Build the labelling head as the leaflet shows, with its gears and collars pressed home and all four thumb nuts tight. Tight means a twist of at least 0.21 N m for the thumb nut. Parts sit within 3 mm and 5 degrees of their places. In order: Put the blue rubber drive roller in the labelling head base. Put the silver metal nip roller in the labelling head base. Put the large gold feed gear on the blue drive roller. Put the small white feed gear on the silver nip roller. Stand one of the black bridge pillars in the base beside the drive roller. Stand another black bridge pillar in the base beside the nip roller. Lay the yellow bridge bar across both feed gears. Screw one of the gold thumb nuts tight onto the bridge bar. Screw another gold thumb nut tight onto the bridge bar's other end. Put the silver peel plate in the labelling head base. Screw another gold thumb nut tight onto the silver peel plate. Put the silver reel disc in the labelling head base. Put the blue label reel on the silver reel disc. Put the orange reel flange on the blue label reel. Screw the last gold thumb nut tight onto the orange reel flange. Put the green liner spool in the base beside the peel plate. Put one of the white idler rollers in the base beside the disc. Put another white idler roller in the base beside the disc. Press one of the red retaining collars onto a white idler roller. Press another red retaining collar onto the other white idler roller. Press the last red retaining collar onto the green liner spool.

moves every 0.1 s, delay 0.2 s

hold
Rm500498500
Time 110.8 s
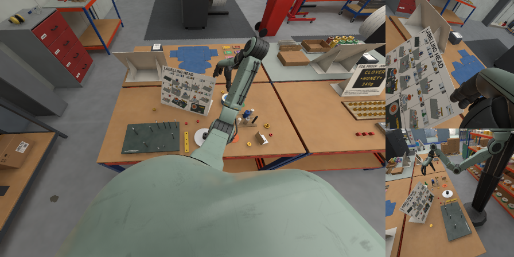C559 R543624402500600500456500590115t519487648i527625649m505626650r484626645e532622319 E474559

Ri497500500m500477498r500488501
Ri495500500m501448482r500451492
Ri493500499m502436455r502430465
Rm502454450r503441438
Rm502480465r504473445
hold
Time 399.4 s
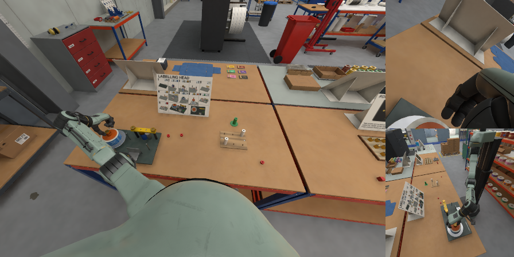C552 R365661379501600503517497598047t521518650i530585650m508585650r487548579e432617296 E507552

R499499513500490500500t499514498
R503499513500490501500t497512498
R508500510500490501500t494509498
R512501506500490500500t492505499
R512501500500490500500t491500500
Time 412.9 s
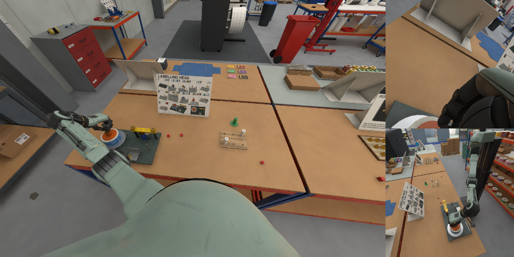C552 R365660377498600503537497593001t522550645i531571649m508570648r487549574e429613296 E507552

R499503498t498484502m500506501
Rt499494501
Rt500502500m500501500
Rt501505500
hold
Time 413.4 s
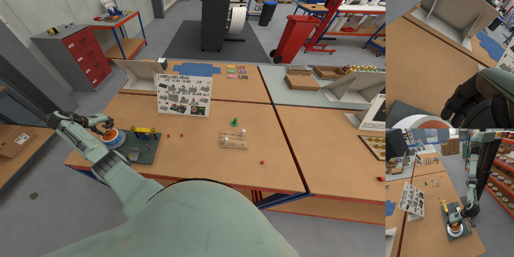C552 R364660377498600503536498593041t519523649i531583650m508583650r487548579e429613296 E507552

hold
R500500501
hold
hold
R501502497497490498500
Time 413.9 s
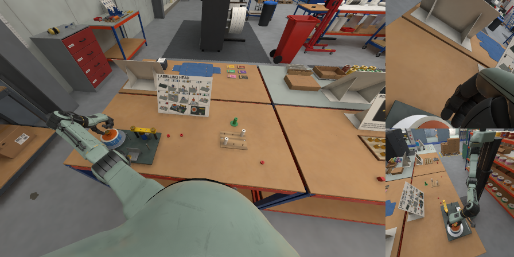C552 R364660377498600503536498593036t520528649i531583650m508583650r487548579e429612296 E507552

R502505495497479498500
R503507494499475499500
R503504495500472500500
R501501498500467501500
R500500500500465501500
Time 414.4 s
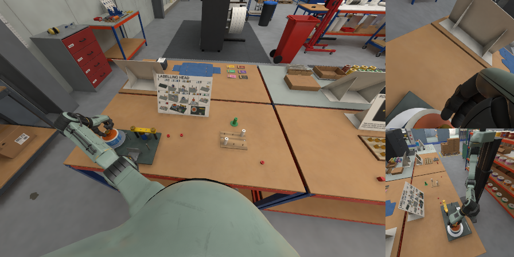C552 R365662374501600500506500600036t520528649i530583650m508584650r487548579e434621294 E507552

R501500501500465500500
R501500501499465500500
R500500500499465501500
R500500500500471501500t500504500i500496500m500497500
R500500501500485501500t500506500i500494500m500495500
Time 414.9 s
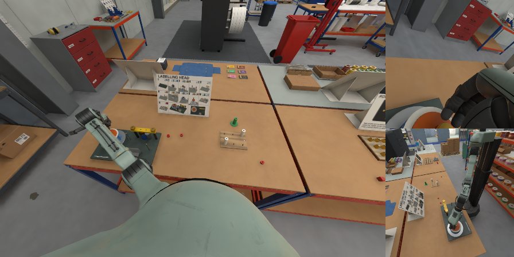C552 R365662374501600501442500581036t520528649i530583650m508584650r487548579e446631296 E507552

Rt500506500i500493500m500495500
Rt500506500i500493500m500495500
Rt500501500i500493500m500495500
Rt500500499i500498499m500495500
R501500500499503500500t500504499i500496499m500499500
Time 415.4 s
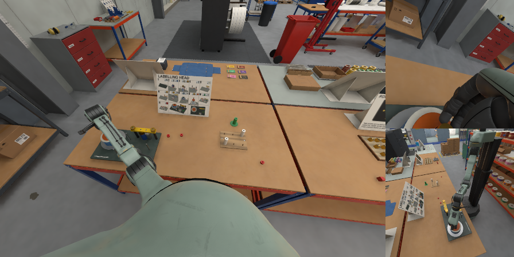C552 R365662374500600501427499568024t519533650i531576651m508577650r487548579e449632299 E507552

R501500500499510500500t501515497i499492498m500496498r500500499
R501500499500516500500t502527492i498486496m500490495r500500497
R500499499501518500500t504533489i497483494m499487494r500500496
R500499500500518500500t505526492i497485495m499489495
R500499501500518500500t507527491i497485495m499488495r500500497
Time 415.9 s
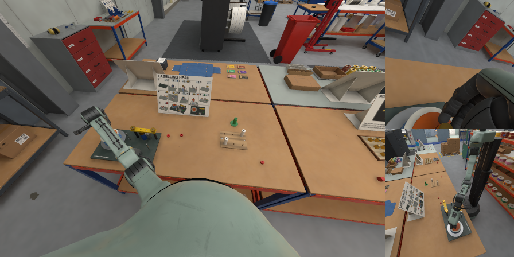C552 R365662374499600500440499580020t517535649i532574651m508576650r487548577e448632298 E507552

R501499501500519499500t510530489i497484494m500486494r500500497
R501499501500523499500t512534488i496484494m499485493r500500497
R501499501500526499500t513535486i496483493m499483492r500501497
R502499501501528499500t514535487i496484494r500501497
R503499502501524499500t515534487m499481492r500501497
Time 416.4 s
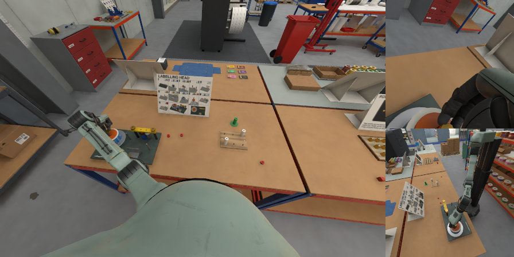C552 R365662374499600500475500597019t513536648i532571650m508577650r487549572e443630295 E507552

R504499502500513500500
R503499501t519535487m499482492r500501498
hold
R502499501500501499500
Rt520535486i495484493r500501499
hold
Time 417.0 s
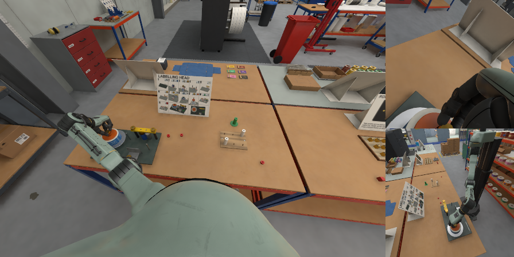C552 R365662374499600501501499600018t511537648i533571650m508576650r487550568e437625294 E507552

R501500500500500500500t522535486i495483493
hold
hold
hold
Rt490525489i497486494m500485493
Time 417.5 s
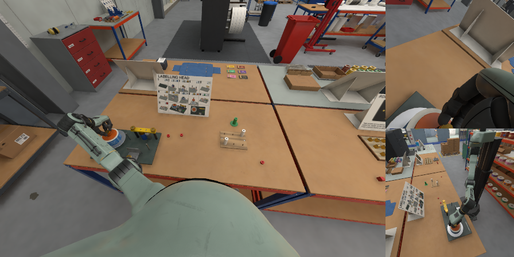C552 R365662374499600501500499600019t521536649i532572650m508576650r487551567e437625294 E507552

Rt487510496i498486495m500487494
hold
Rt490509497
Rt488498501i499494497m499494497r500499503
R503499495t486481506i500507500m500505500r500497507
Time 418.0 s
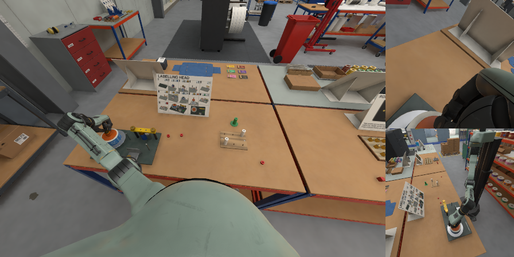C552 R365662375499600501501499600000t537559641i530568649m508571649r487551567e437624293 E507552

Rt485470507i501512500m500512501r500498507
Rt483467508i501514501m500513501r500499507
Rt482467506m500509501r500500506
Rt485478502m500503501
Rt497497500
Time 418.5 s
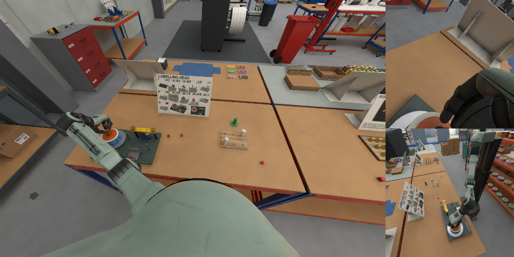C552 R364661375499600501501499600023t528539647i531579649m508581649r487549575e436624294 E507552

Rt502506500m500499500
Rt504508500
Rt503505500
hold
hold
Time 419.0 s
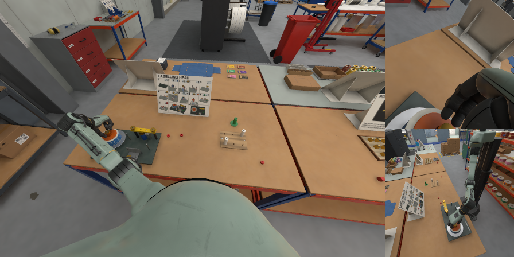C552 R365662374500600501501499600038t518526649i531584650m508584650r487549579e437625294 E507552

hold
hold
R500500499500501500500
hold
hold
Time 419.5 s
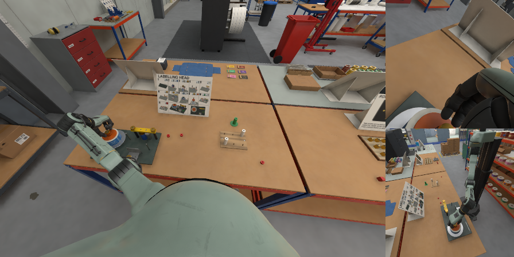C552 R365662374500600501501499600036t519528649i531584650m508584650r487549579e437625294 E507552

R500499500
R501497500
R501494501
R501492501
R502489500t500502500i500499500m500498500
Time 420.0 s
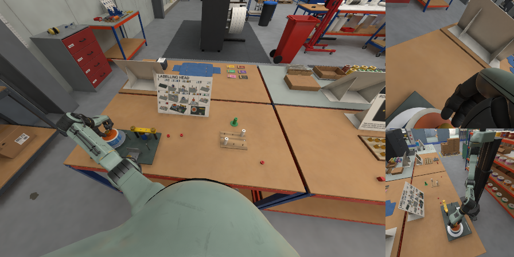C552 R365661374500600501502499600036t519528649i531584650m508584650r487549579e437625294 E507552

R507485501t500503500
R516482503t501509498i499496499m500496498r500500498
R533483506t500502500i500499500m500499500r500500501
R548486509t500498500m500501500
R558491511499501499500
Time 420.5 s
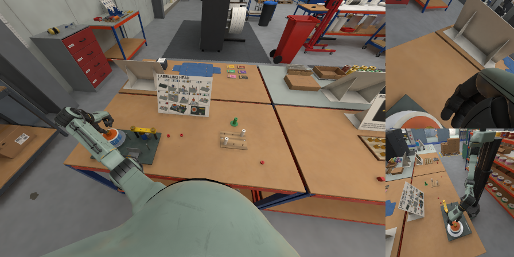C552 R371654375500600501502499600028t520534648i531581649m508581649r487549578e438625295 E507552

R562494512
R563498512
R564500511
R564500511
R563500512500501500500
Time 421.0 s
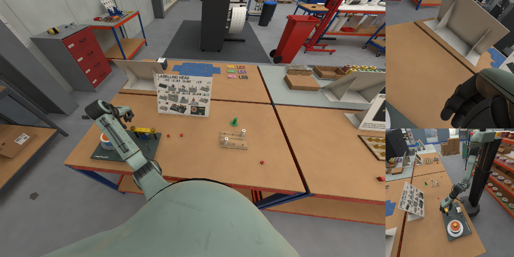C552 R403650381500600501502499600033t520530648i531582650m508583649r487549580e454637296 E507552

R563501512
R564501512499501499500
R563500512
R563500512500501499500
R563500511
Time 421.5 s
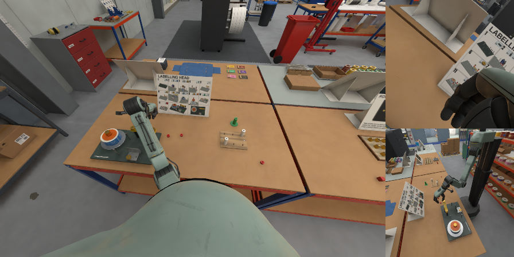C552 R439650387500600501504499600033t520530648i531582650m508583649r487549580e472646297 E507552

R562500511500501500500
R562500512500502500500
R563500512
R563500512
R562500511500501499500
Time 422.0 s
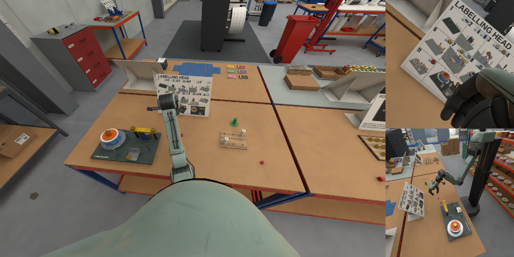C552 R474650394499600501505499600033t520530648i531582650m508583649r487549580e489649299 E507552

R562499511
R562499512500501500500
R563500512
R563500511500501499500
R563500511
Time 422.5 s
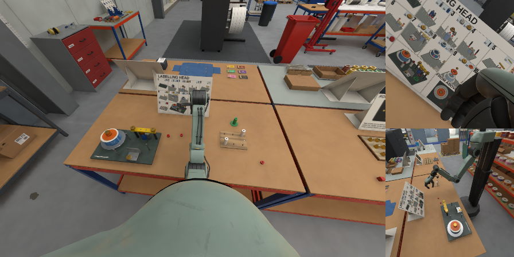C552 R509649400499600500506500600033t520530648i531582650m508583649r487549580e505648303 E507552

R562500511
R562500512501502500500
R562501511
R562504511
R562507511
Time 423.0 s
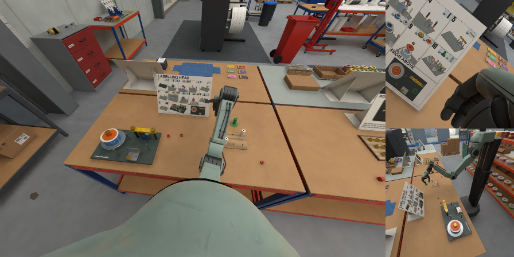C552 R544650406499600500508500600033t520530648i531582650m508583649r487549580e522642308 E507552

R560514511
R555521510501501499500
R542530508
R527534506
R513528503
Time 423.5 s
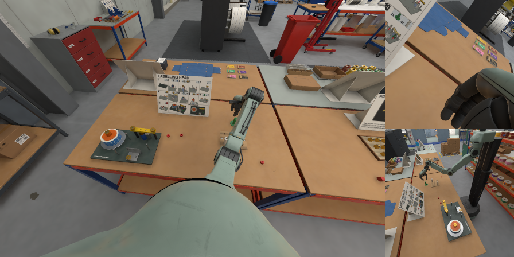C552 R577658412499600500509500600033t520530648i531582650m508583649r487549580e539632311 E507552

R504518501
R499510500
hold
R499501500
hold
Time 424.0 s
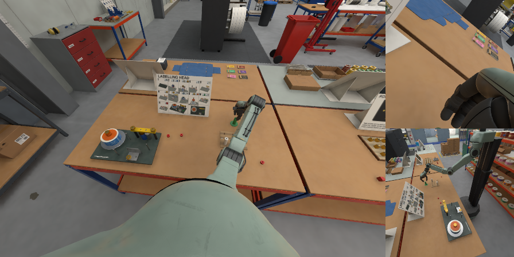C552 R583669413500600500509500600033t520530648i531582650m508583649r487549580e542632310 E507552

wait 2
R499503501
R499506502499501500500
R500511502
R500514501
R500513500
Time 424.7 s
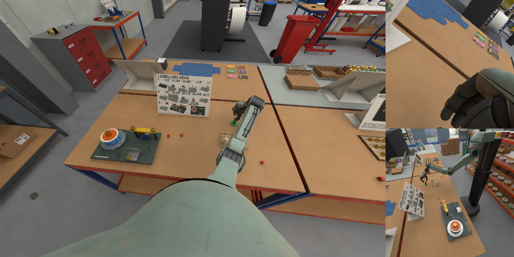C552 R582670413500600500510500600033t520530648i531582650m508583649r487549580e541632310 E507552

R500508500t500501500i500499500m500499500
R500504499t500504500i500496500m500496500
R500503500
Rt500504500i500495500m500496500
R500501500t500504500i500495500m500496500
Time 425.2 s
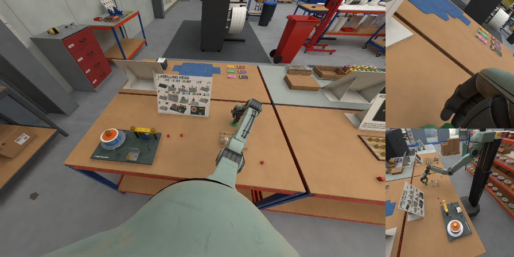C552 R582676413500600500510500600031t520531648i531581650m508581649r487549580e541633310 E507552

Ri500495500m500496500
Rt500503500i500495500m500496500
Rt500501500i500495500m500496500
Rt500499500i499500500m500495500
Rt500504499i499498499m500499499r500500499
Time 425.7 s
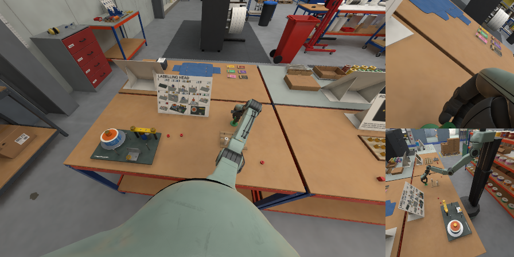C552 R582677413500600500510500599019t520536649i531574650m508575650r487549580e541633310 E507552

Rt501511497i499496498m500498498r500500497
Rt501513497i499495498r500500496
Rm500497499
Rt501510498m500496499r500500497
Ri499494499r500500497
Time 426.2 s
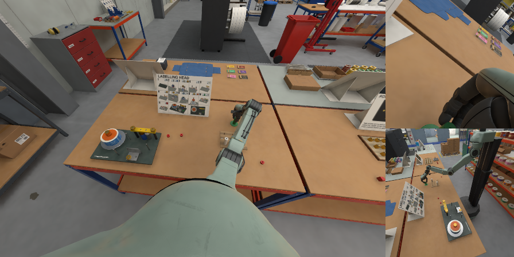C552 R582677413500600500510500599017t520537648i531573650m508574649r487549577e541633310 E507552

Rm500495498r500500497
R500499500r500500497
R500497500r500501497
R500495500t501511497i499494498r500501497
R500492500r500501497
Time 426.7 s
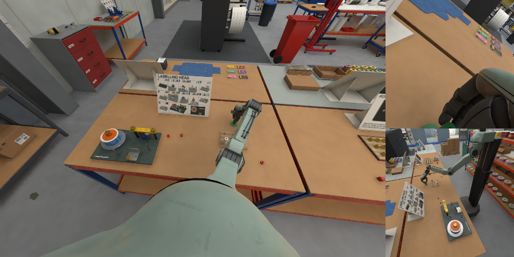C552 R582676413500600500510500599017t520537649i530573650m508574649r487549573e541633310 E507552

R499489499
R493484497500499500500r500501498
R485480494
R470479489500498500500t501512497i499493498m499495498r500501499
R457481483500497500500t501514496m499494498
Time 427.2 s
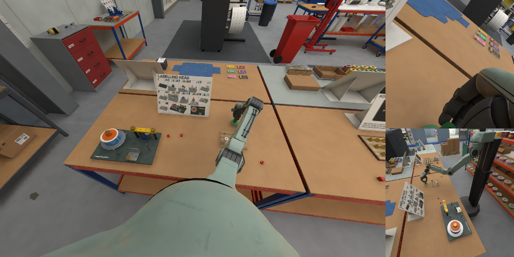C552 R581671413500600500509500600016t520537649i530572650m508574649r487550569e540633310 E507552

R447483480499496500500
R441486477499496501500t501515496i499491498m500493498
R439489476499496501500i499491497
R438491476499495501500
R437491476499495501500
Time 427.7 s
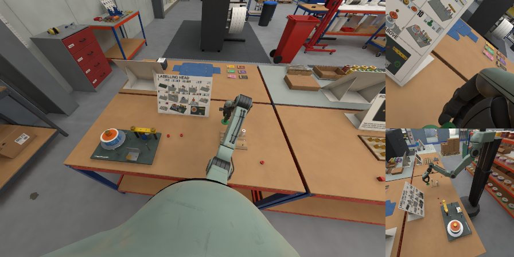C552 R557661404501600501504499600016t520538648i531572650m507574650r487551568e529643303 E507552

R438491475498495501500
R438491476498494501500
R437492476499494501500
R437492475499495501500
R437491475499494501500
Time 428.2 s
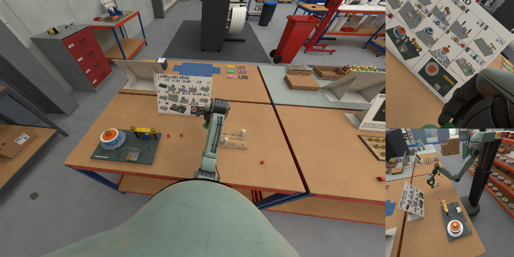C552 R523655390501600501495499600015t519538649i531571650m508573650r487551568e514652295 E507552

R437491476499494501500
R438492476499495501500
R438492476499495501500
R438492476499494501500
R437491476499494500500
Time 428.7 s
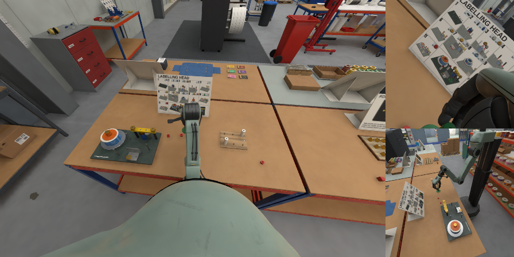C552 R488650377500600501485499599015t519538649i531571650m508573650r487551568e500656289 E507552

R437492476499495500500
R437494476499496501500
R439496476499496501500
R444501477499496501500
R451507480500496501500
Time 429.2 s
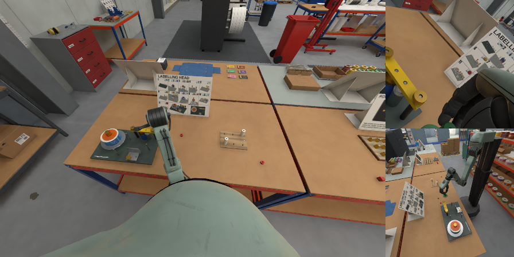C552 R453646364501600501476500597015t519538649i531571650m508573650r487551568e485656286 E507552

R467510487
R484512494
R495509498
R499504499
hold
